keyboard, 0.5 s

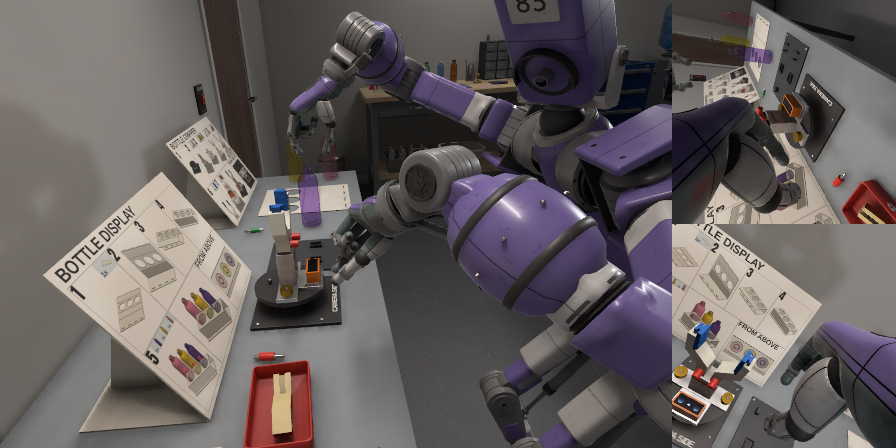R -61 205 820, -1 100 -1, -100 -1 -2, 22, tips 15 21 125, 15 73 125, 6 43 74, -10 40 66. L -18 317 532, -67 74 -9, 3 -9 -100, 11, tips 15 -28 124, 15 -66 125, 6 -44 74, -10 -40 66. Base. Camera 1354, -3 41 91, 100 7 0

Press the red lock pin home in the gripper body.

R> d7 r3 w5 x1 L> a1 f1 w3 x1
